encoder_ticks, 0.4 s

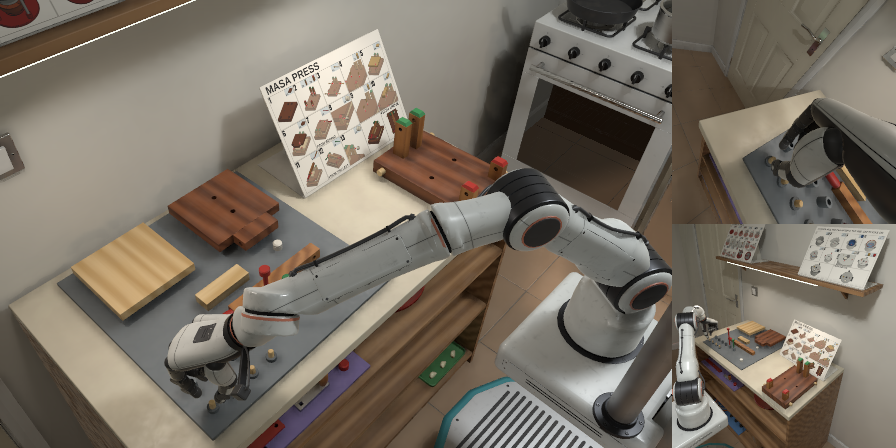R joints -61 43 67 -39 46 34, 484 678 70, 0 0 -100, 85 53 0, 10, tips 21 44 176, 22 89 178, 9 62 106, -14 57 94, -30 56 85. Torso joints 480. Base. Camera -80 916 1070, 50 -50 -71, -70 -71 1
1351,2541,2813,1601,2568,2433,10,21,44,176,22,89,178,9,62,106,-14,57,94,-30,56,85,480,0,0,2048

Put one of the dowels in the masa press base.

1351,2540,2839,1589,2538,2466,10,21,44,177,22,90,178,9,62,105,-14,57,94,-30,56,85,480,0,0,2048
